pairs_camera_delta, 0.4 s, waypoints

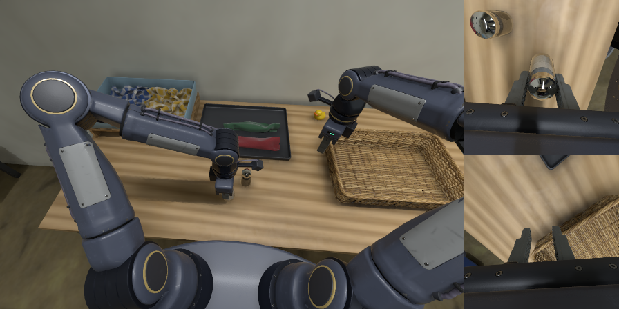R 286 -30 642, 0 58 82, 59 -66 46, 30. L -18 111 667, 0 58 82, -8 81 -58, 37. Base. Head 5 55. Camera 712, 0 -57 -82

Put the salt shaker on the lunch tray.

R: position x=-1 y=+0 z=+0 | L: position x=-48 y=-54 z=+17 rotation rx=+0.0 ry=+0.0 rz=+0.0 grip=-4 | base forward=+0 left=+0 turn_left=+0.0 | head pan=+0.1 tilt=+0.0
